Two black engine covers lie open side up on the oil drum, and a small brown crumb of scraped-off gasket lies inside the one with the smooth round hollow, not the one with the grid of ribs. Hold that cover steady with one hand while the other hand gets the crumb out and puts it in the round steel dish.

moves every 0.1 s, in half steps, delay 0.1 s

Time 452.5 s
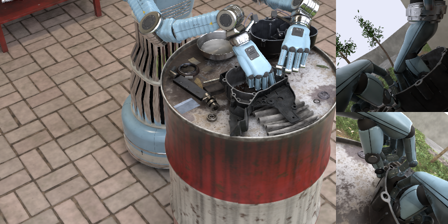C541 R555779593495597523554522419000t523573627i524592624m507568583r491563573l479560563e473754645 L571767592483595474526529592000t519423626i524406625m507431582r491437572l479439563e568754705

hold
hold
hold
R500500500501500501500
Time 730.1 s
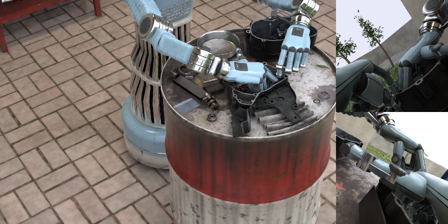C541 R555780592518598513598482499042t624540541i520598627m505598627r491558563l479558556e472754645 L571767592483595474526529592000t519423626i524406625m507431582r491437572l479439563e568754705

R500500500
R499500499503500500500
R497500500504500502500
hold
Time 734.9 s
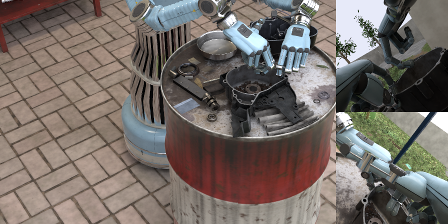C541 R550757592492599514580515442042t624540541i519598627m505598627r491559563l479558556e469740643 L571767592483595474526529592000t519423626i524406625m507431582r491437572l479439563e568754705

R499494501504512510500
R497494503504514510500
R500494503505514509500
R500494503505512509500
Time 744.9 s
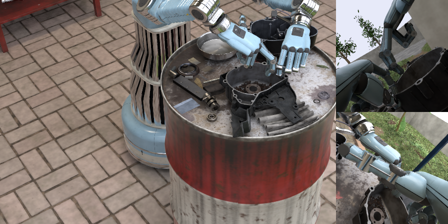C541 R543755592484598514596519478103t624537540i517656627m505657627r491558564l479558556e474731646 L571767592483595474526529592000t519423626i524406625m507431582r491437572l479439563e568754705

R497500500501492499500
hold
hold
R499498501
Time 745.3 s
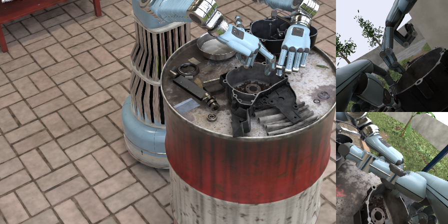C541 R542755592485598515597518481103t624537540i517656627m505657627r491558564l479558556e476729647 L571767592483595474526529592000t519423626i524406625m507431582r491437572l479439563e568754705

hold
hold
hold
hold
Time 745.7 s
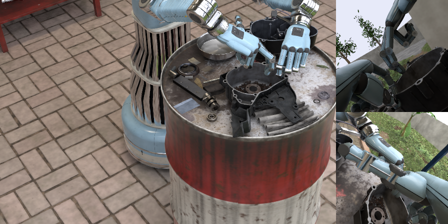C541 R542755592484598515597518481104t624537540i517656627m505657627r491558564l479558556e476729647 L571767592483595474526529592000t519423626i524406625m507431582r491437572l479439563e568754705

hold
hold
hold
hold
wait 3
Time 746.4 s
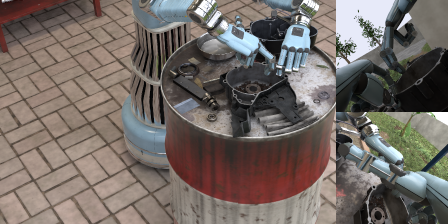C541 R542755592484598515597518481104t624536540i517656627m505657627r491558564l479558556e476729647 L571767592483595474526529592000t519423626i524406625m507431582r491437572l479439563e568754705

hold
hold
hold
hold
hold
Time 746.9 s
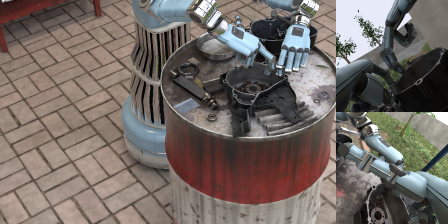C541 R542755592484598515597518481104t624536540i517656627m505657627r491558564l479558556e476729647 L571767592483595474526529592000t519423626i524406625m507431582r491437572l479439563e568754705

hold
R496526501499496496500
R493552504499492490500
R490562501499490487500
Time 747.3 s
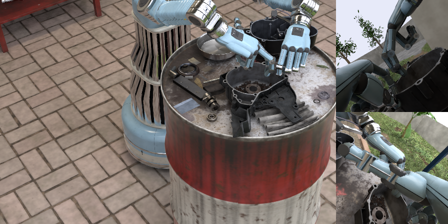C541 R542761592487598514598515484104t624536540i517656627m505657627r491558564l479558556e471737644 L572767592483595474526529592000t519423626i524406625m507431582r491437572l479439563e568754705

R491554502499490487500
R494550505499492490500
R493546504500494492500
R494536503502496493500
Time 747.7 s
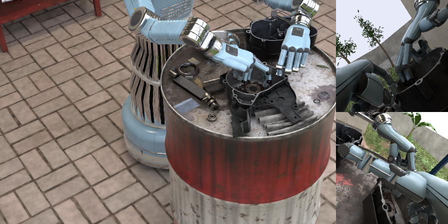C541 R540772592494599512599507490104t624536540i517656627m505657627r491558564l479558556e464749643 L571767592483595474526529592000t519423626i524406625m507431582r491437572l479439563e568754705

R497530503500498494500
R500522503
R498516504
R500508503
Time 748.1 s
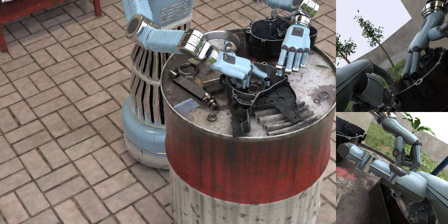C541 R540777593497599512599504491104t624536540i517656627m505657627r491558564l479558556e462754643 L571767592483595474526529592000t519423626i524406625m507431582r491437572l479439563e568754705

hold
hold
R500498503
hold
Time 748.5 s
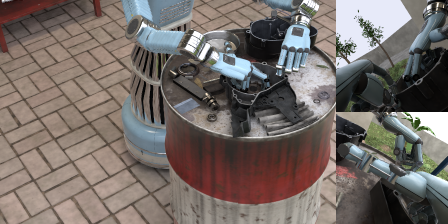C541 R540778593497599512599504491104t624536540i517656627m505657627r491558564l479558556e462754643 L571767592483595474526529592000t519423626i524406625m507431582r491437572l479439563e568754705

hold
R500502500
R499504501
R499504501
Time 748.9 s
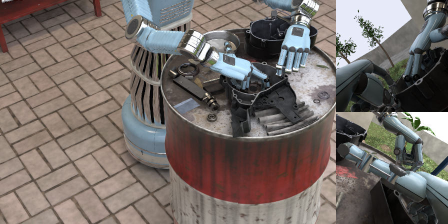C541 R540778593497599512599505491104t624536540i517656627m505657627r491558564l479558556e462755643 L572767592483595474526529592000t519423626i524406625m507431582r491437572l479439563e568754705

R499502501
R499504501
R499504501
R500504500
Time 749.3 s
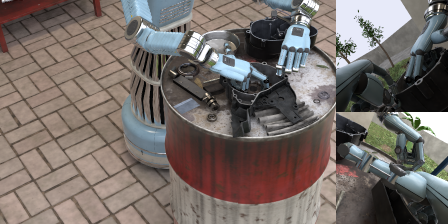C541 R540779593497599512599504491104t624536540i517656627m505657627r491558564l479558556e461756643 L571767592483595474526529592000t519423626i524406625m507431582r491437572l479439563e568754705

hold
R499502501
hold
hold
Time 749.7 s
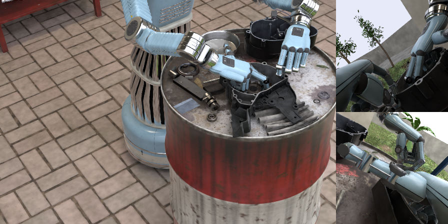C541 R540779593497599512599504491105t624536540i517656627m505658627r491558564l479558556e461756643 L571767592483595474526529592000t519423626i524406625m507431582r491437572l479439563e568754705

hold
R501502501
hold
hold
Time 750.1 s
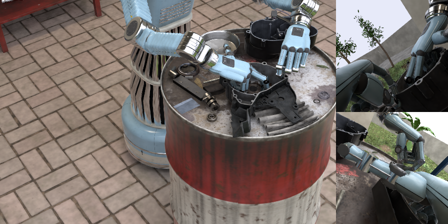C541 R540779593497599512599504491105t624536540i517656627m505658627r491558564l479558556e461756643 L571767592483595474526529592000t519423626i524406625m507431582r491437572l479439563e568754705

hold
hold
R501502504
R501500504
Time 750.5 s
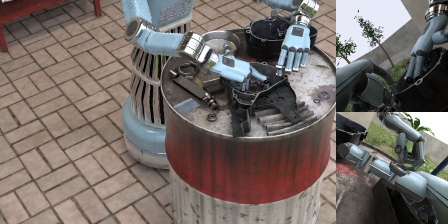C541 R540779593497599512599504491105t624536540i517656627m505658627r491558564l479558556e461756643 L571767592483595474526529592000t519423626i524406625m507431582r491437572l479439563e568754705

R501500504
hold
R500500500
R500502497
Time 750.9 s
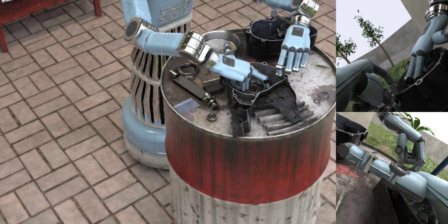C541 R540779593497599512599504491105t624536540i517656627m505658627r491558564l479558556e461756643 L571767592483595474526529592000t519423626i524406625m507431582r491437572l479439563e568754705

hold
hold
R501500501
R501500504
hold
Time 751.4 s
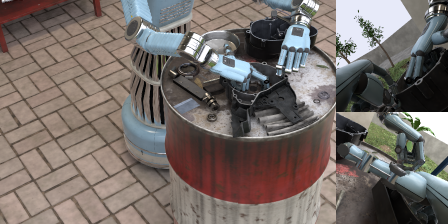C541 R540779593497599512599504491104t624536540i517655628m505657627r491558564l479558556e461756643 L571767592483595474526529592000t519423626i524406625m507431582r491437572l479439563e568754705

R501500504
hold
hold
hold
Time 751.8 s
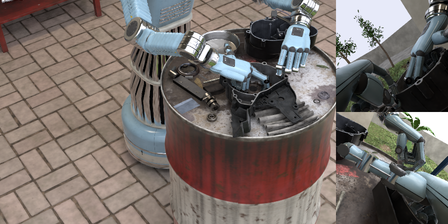C541 R540779593497599512599504490104t624535540i517655628m505657627r491558564l479558556e461756643 L571767592483595474526529592000t519423626i524406625m507431582r491437572l479439563e568754705

R501502501
R500504500
hold
R500504500
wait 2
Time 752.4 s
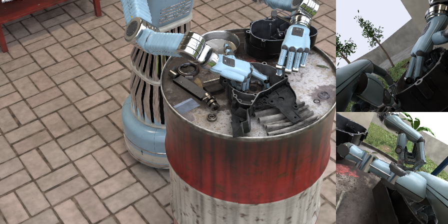C541 R540779593498599512600503491104t624535540i517655628m505657627r491558564l479558556e461756643 L571767592483595474526529592000t519423626i524406625m507431582r491437572l479439563e568754705

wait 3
R500502500500500506500
R503500500501500507500
R503498500502500509500
R500498500501498510500
R500498500500498508500
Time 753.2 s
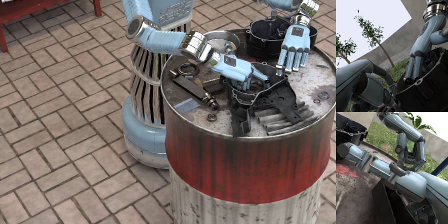C541 R540779593494599513599507491104t624535540i517655628m505657627r491558564l479558556e464753643 L571767592483595474526529592000t519423626i524406625m507431582r491437572l479439563e568754705

R501498501501500507500
hold
R501500501
hold
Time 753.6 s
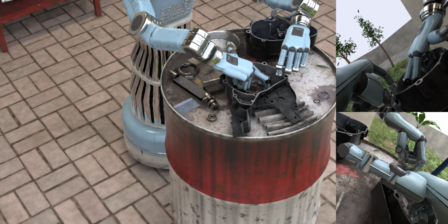C541 R540778593490599513599511491105t624535540i517655628m505658627r491558564l479558556e465751643 L571767592483595474526529592000t519423626i524406625m507431582r491437572l479439563e568754705

hold
R500502500499500499500
R499502499497500494500
R497504500499500493500
R497504500500502492500
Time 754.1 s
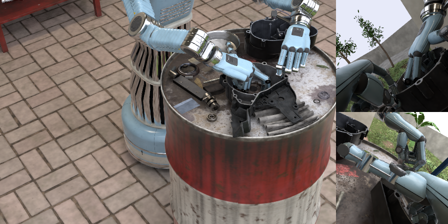C541 R540779593493599512599508491104t624535540i517655628m505658627r491558564l479558556e463754643 L571767592483595474526529592000t519423626i524406625m507431582r491437572l479439563e568754705

R499504501499502493500
R498502504500500494500
R500500506
hold
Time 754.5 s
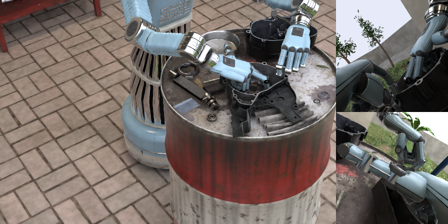C541 R540779593498599512600503491105t624535540i517655628m505658627r491558564l479558556e461757643 L571767592483595474526529592000t519423626i524406625m507431582r491437572l479439563e568754705

R501500499
hold
R501500499
hold
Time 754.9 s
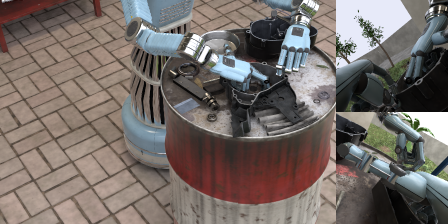C541 R540779593498599513600503491104t624535540i517654628m505658627r491558564l479558556e461756643 L571767592483595474526529592000t519423626i524406625m507431582r491437572l479439563e568754705

hold
hold
R500500503
hold
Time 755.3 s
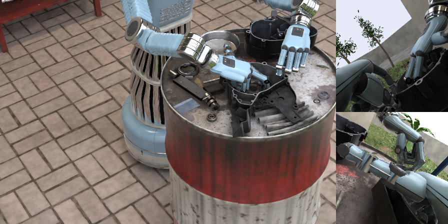C541 R540779593498599513600503491104t624535540i517654628m505658627r491558564l479558556e461756643 L571767592483595474526529592000t519423626i524406625m507431582r491437572l479439563e568754705

hold
R501500499
R500500497
hold
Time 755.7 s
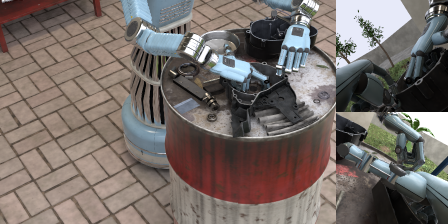C541 R540779593498599513600503491104t624535540i517654628m505657627r491558564l479558556e462756643 L571767592483595474526529592000t519423626i524406625m507431582r491437572l479439563e568754705

hold
R501500504
R503498506
R503498506
